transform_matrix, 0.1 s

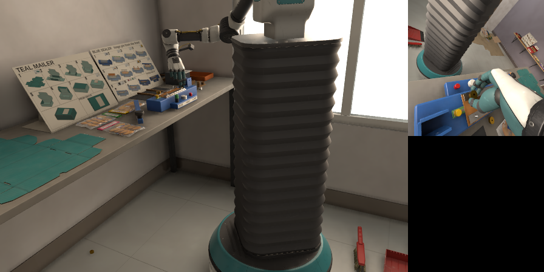R 342 -448 870, 0 1 -100, -17 99 1, 15, tips 16 31 125, 24 62 125, 7 60 125, -10 43 56, -22 42 51. Base. Camera 395 1231 1277, -9 -92 -38, -99 11 -5
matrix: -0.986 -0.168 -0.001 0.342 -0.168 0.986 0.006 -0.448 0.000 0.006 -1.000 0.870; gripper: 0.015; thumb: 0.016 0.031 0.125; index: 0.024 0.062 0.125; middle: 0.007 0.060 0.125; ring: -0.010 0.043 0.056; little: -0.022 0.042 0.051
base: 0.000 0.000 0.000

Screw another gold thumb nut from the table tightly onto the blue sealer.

matrix: -0.986 -0.168 0.000 0.343 -0.168 0.986 0.006 -0.447 -0.001 0.006 -1.000 0.869; gripper: 0.000; thumb: 0.016 0.042 0.122; index: 0.023 0.058 0.124; middle: 0.006 0.054 0.122; ring: -0.011 0.043 0.056; little: -0.021 0.041 0.051
